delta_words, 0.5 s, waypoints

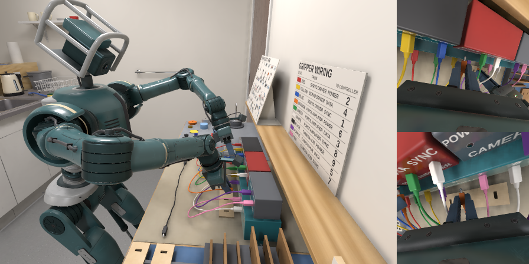R 95 455 645, 42 88 23, -10 30 -95, 11. L 126 394 744, 32 88 -36, -9 -35 -93, 11. Base. Camera 506, 0 36 93, 100 1 0

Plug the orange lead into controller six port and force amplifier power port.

R right 17 up 1 near 1 close 11 L right 18 up 1 near 2 close 11 B500500500
